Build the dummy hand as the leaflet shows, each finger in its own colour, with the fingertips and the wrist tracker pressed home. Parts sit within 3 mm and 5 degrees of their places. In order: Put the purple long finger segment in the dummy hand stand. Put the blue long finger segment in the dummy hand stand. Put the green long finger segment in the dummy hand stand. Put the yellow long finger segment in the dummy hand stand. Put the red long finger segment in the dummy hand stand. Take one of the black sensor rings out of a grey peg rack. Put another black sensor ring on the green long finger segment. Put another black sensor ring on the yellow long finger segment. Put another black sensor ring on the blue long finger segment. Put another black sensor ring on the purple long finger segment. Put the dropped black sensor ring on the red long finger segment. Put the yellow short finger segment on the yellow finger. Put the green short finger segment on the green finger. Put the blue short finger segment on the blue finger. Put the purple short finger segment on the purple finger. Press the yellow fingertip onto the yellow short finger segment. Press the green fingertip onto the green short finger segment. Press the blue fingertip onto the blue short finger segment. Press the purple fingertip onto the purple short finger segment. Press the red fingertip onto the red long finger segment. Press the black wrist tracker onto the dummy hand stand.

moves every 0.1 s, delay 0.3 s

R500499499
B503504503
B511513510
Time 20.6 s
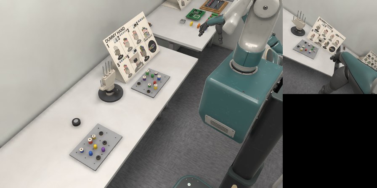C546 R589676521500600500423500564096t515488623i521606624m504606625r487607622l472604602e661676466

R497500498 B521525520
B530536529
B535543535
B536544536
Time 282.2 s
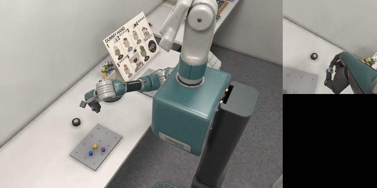C546 R443724445499600500432499573005t518532606i519560608m507545563r490542556l478542551e529700465

R516481533500495500500
R515480533500495500500e526478523
R514480533500495500500
R513480534500495500500
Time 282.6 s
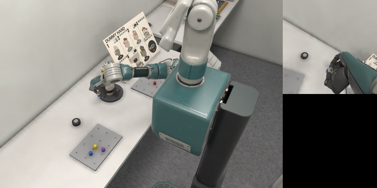C546 R450716460500600500426500568005t518532606i519560608m507545563r490542556l478542551e539693476

R512481533500495500500
R512481532500495500500
R513481532500495500500
R512481535500495500500
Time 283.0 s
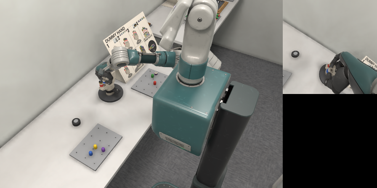C546 R455708475500600500421500562005t518532606i519560608m507545563r490542556l478542551e550684485

R510482537500495501500
R505484537
R498488536501498500500
R491493533
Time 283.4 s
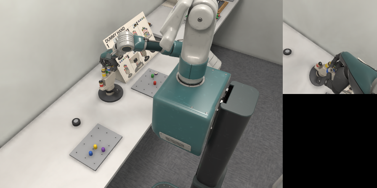C546 R460701488500600500417500556005t518532606i519560608m507545563r490542556l478542551e559675490

R488496528
R490501520
R494506512
R498508506
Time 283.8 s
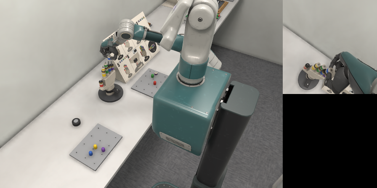C546 R458696506500600500415500553005t518532606i519560608m507545563r490542556l478542551e560670492

R500508501
R501507499
R500505498
R500504498
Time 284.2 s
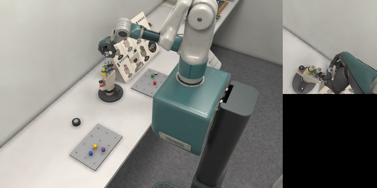C546 R456698511500600500415500553005t518532606i519560608m507545563r490542556l478542551e557671492

R500504498
R501503499
hold
R501500498
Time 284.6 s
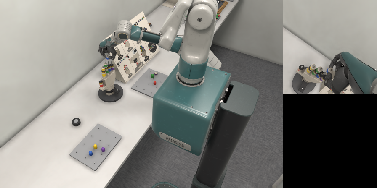C546 R456701511500600500415499553005t518532606i519560608m507545563r490542556l478542551e557672492

hold
hold
R500500499
R501501498
R501502498501499501500
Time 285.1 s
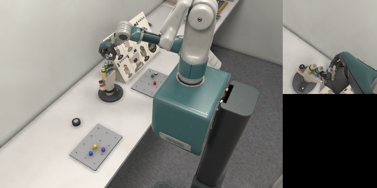C546 R456702511500600500415499553005t518532606i519560608m507545563r490542556l478542551e558672492

R500502498
R500502498
R500502498
hold
R500501499
